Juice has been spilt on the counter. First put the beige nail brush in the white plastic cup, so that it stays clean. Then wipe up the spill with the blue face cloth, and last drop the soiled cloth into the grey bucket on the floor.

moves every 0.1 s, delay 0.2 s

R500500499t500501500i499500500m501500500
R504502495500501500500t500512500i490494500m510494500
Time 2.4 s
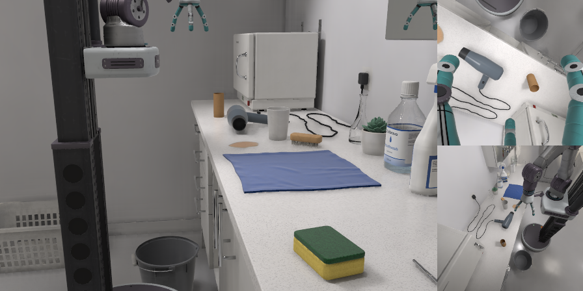C514 R476492636500600500490500599119t500431623i559534623m441534623e448412590

R511505489500502500500
R520510481501503500500t500511500i491495500m509495500
R529514474501505499500t500507499i491495499m509495499
R535517468501507499500t500506500i491495500m509495500
R539519465501508499500t500505500i491495500m509495500
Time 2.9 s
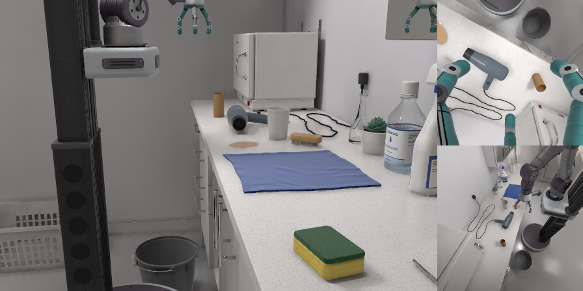C514 R483496629501600501494500600097t500445623i548528624m452528624e451412588

R540521463501508499500t500505500i496498500m504498500
R541521463501508499500t500506500i496498500m504498500
R541521463501507499500t500507500i496498500m504498500
R542520463501507498500t500507500
R542520462501506498500t500502500i493496500m507496500
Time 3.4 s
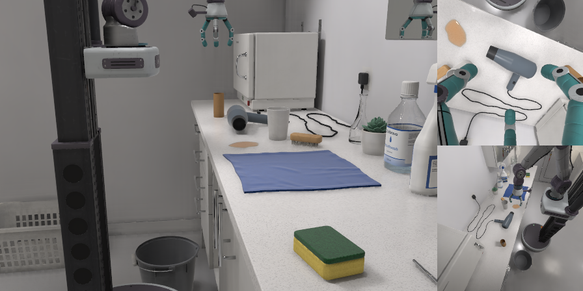C514 R502506612502600501507499600079t500453623i540523623m460523623e460414585

R542520462501505498500t500513498i479488495m521488495
R541521462500504498500t500499500i498499500m502499500
R541521462500504498500t500499500i504502500m496502500
R542520462500503498500t500495501
R542520462500502498500t500499500
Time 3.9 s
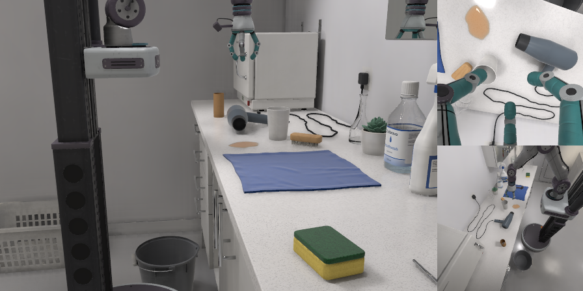C514 R523517593504600501516498599055t500461623i527516622m473516622e476421580

R541521461500501497500
R541521461
R540521463500499497500
R539523465499498497500
R533527471499495497500
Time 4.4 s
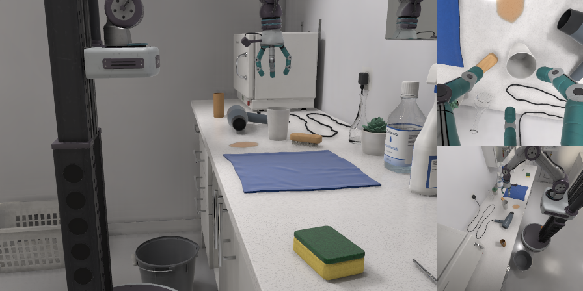C514 R546529572507600500518498598069t500459623i535520623m465520623e494438569

R524531479499493498500
R514529488499493498500
R506524495499494498500
R502514499500496498500
R500506500500498499500
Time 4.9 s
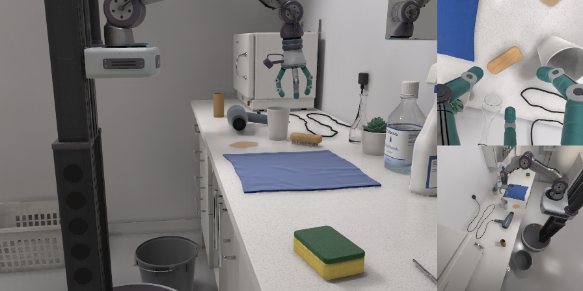C514 R557544563510600500508500600069t500459623i535520623m465520623e503454564

R499501499
hold
hold
hold
hold
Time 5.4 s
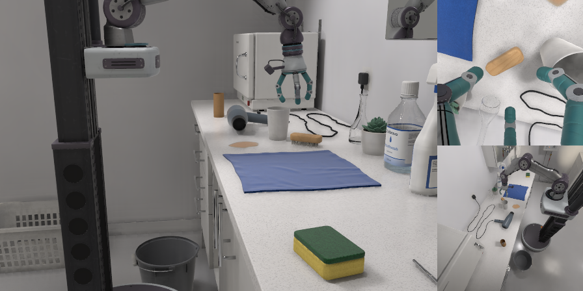C514 R557545563510599500506500600069t500459623i535520623m465520623e503455564

R499499499
R498499498
hold
R499499499
hold
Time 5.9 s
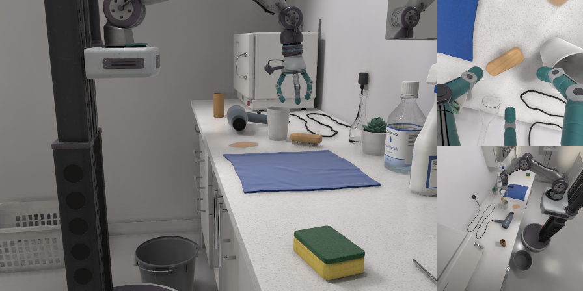C514 R556545562510599500506500600069t500459623i535520623m465520623e503455564

R500501499t500501500i499499500m501499500
R501509498t500508499i490494499m510494499
R503517498500499500500t500501500i499499500m501499500
R505525497t500511499i487493498m513493498
R506530497500499500500t500498500i503502500m497502500
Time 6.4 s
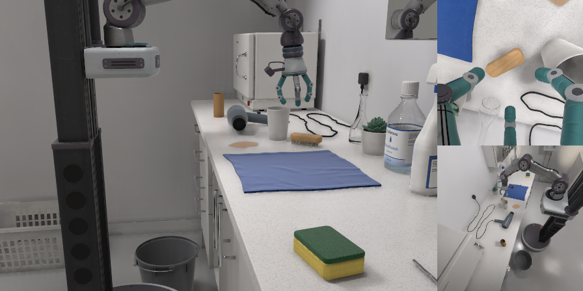C514 R557548562510599500506500600060t500462623i532518623m468518623e503456564

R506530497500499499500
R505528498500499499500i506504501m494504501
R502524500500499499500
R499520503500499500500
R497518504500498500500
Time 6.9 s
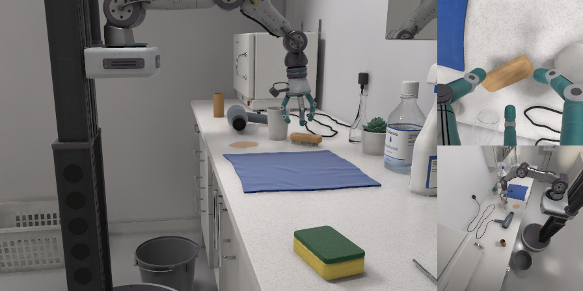C514 R560564561510599500504500600063t500461623i533519623m467519623e507473563

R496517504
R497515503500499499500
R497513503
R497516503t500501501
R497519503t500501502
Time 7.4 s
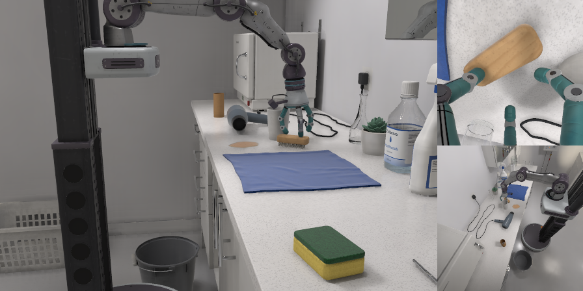C514 R559570563511599500502500600064t500461622i533519623m467519623e507478564

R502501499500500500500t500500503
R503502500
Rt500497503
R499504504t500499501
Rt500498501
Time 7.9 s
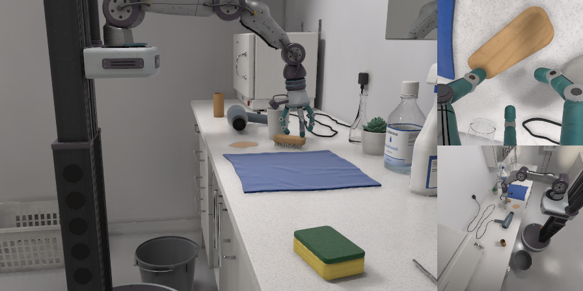C514 R560570562512599500501500600063t500462623i533519623m467519623e507478563

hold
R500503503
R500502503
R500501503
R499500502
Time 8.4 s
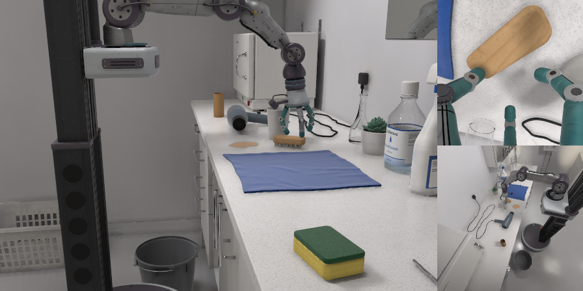C514 R560570562512599500501500600064t500460624i533519623m467519623e507477564

R499499501
R499497501t500501500
R498490501
R494483500500499500500t500501499
R483481497500497500500t500501499
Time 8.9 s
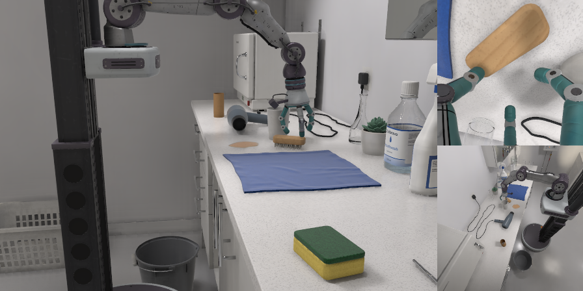C514 R560568563512599500501500600064t500460624i533519623m467519623e507475564

R472483494499495501500
R464489493499494501500
R462498493499493501500
R469509493499494501500
R479516494500496501500
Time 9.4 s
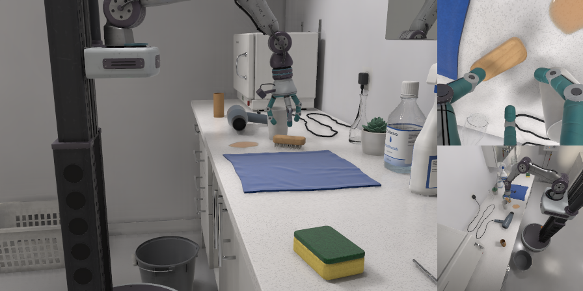C514 R546562561512599499492501600064t500461623i533519623m467519623e504458563

R491519496500498501500
R498518498
R501516499
R501514499
R500512499
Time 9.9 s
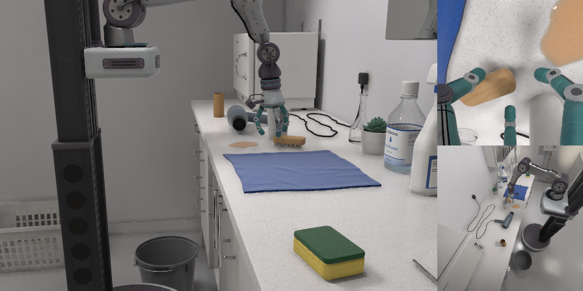C514 R541570560510599499488502599064t500461623i533519623m467519623e505462562

R500510499
hold
R500501500
hold
hold
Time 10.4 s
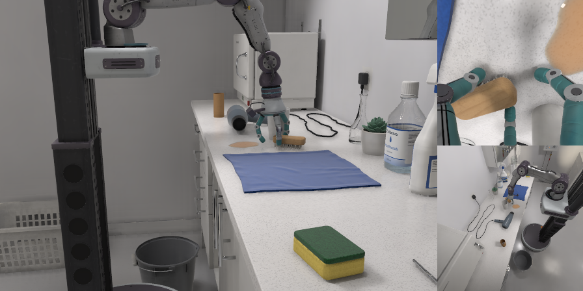C514 R542575560511599499488502599064t500461623i533519623m467519623e506468562

Rt500508500i493496500m507496500
Rt500512500i490494500m510494500
Rt500512500i490494500m510494500
Rt500506500i495497500m505497500
Rt500506499i492496498m508496498
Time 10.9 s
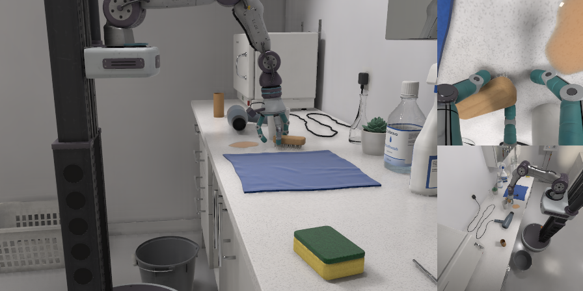C514 R542575560511599499488502599045t500471623i526515623m474515623e506468562

Rt500512496i485491494m515491494
Rt500518493i479488489m522487489
Ri483490491
R499497499500501500500t500518493i489494495m522487490
R498489499500503500500t500518493i494496498
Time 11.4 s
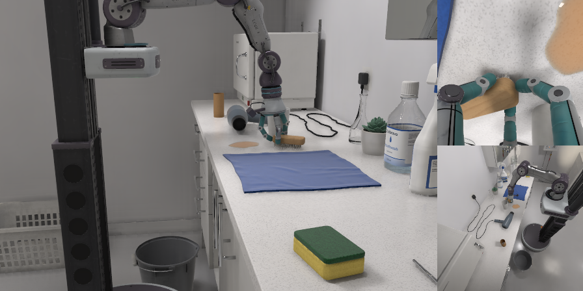C514 R542575560511599499488502599028t500475623i510506617m478513622e506468562

R497479500501506499500t500515495i498499500m518489493
R496467501502512497500t500513495i500500501m515490493
R496460504503519493500i499499500m515490493
R497460508505528487500t500515495i497498499m517489492
R498462511509534482500t500516494i494496497m519488491
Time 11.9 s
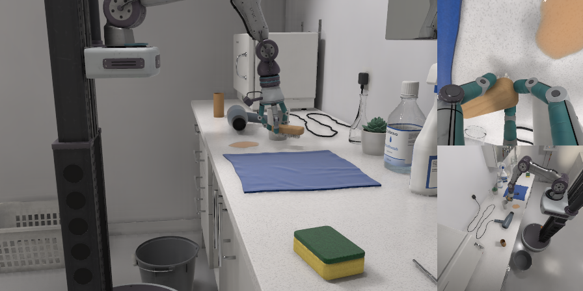C514 R541562561516599499506500600029t500475623i510506619m478513623e503455563

R499462514514538479500t500518493i492495495m521486489
R499463515518539477500t500517493i493496496m521487489
R499465515523539477500i495497497m519487490
R499469515527537477500t500516494m519487491
R500473515531534478500i496497498m518487491
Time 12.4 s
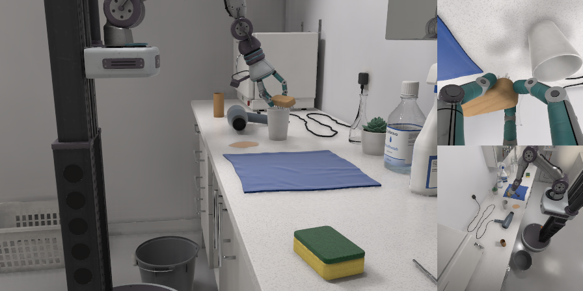C514 R542544567548588501556469577027t500475623i509505618m478513623e496440566

R500478515534531478500m518487491
R501483514537528479500t500515494i496497498m518487491
R501487514540525480500m518487491
R501492514542522481500m517487491
R501496514544518482500m517487491
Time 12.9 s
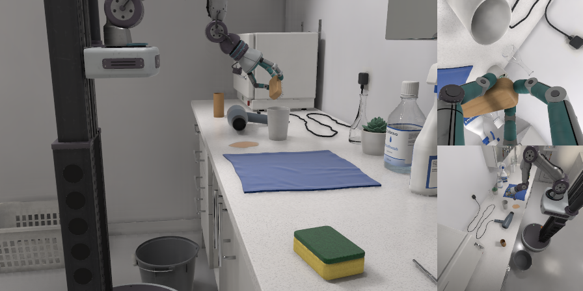C514 R543532575580560507559420505028t500475623i510506619m478513623e494438570

R502498514544514483500m517487491
R502499512542510484500m517487491
R501500510536506487500m517486491
R500500508529503490500i496497497m517486491
R500500505521501493500i496497497m517486491
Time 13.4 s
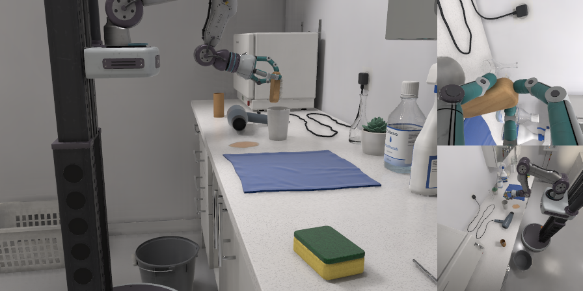C514 R544529582596524514527431432028t500475623i510506619m478513623e503457576

R500500503513501495500i496497497m517486491
R499500500506500498500t500513495i499498499m514487493
R499500499502500499500t500512496i500499500m513488494
Ri500499500m513488494
Ri499498499m513488493
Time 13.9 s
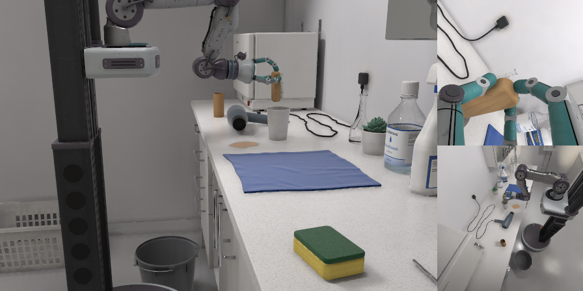C514 R544528584598510517520450416028t500475623i510506618m478513623e505467578

Rt500513495i498498499m513487493
Ri498498499m514487493
Rt500514495i498498499m514487493
R500499498i498497499m514486493
Ri497497498m514486492
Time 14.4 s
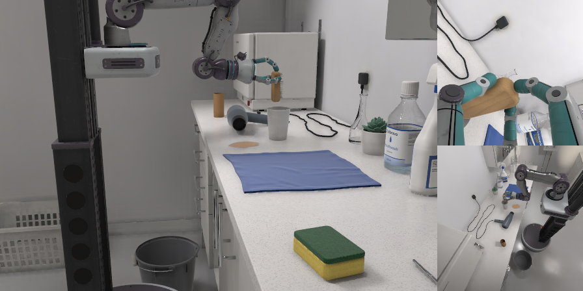C514 R544528584598510517519450416028t500475623i510506619m478513623e505467578

Ri497497498m515486492
Rt500515494i497497498m515486492
Ri498497498m515486492
R500505499499500500500i498497498m515486492
R501513499498500501500i497497498m515485491
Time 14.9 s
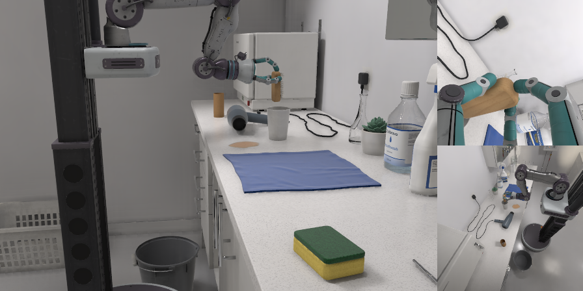C514 R544528584598510517519450416028t500475623i510506619m478513623e505467578

R501518498498500501500i497497498m515485491
R500519498498500501500i497497498m515485491
R499520499t500516494i497497498m516485491
R499520499i497496498m516484491
R500520499i497496498m516484491
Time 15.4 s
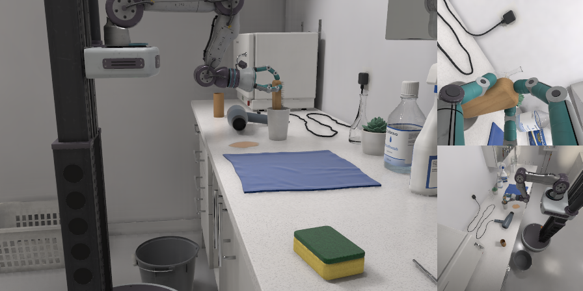C514 R545537584598511516520447417028t500475623i510506618m478513623e506475578

R500520498i497497498m516484491
R499519498i496496498m516484491
R499516499t500517494i496496498m517484491
R499510499i496496498m517484491
R499504499i497496498m516484491
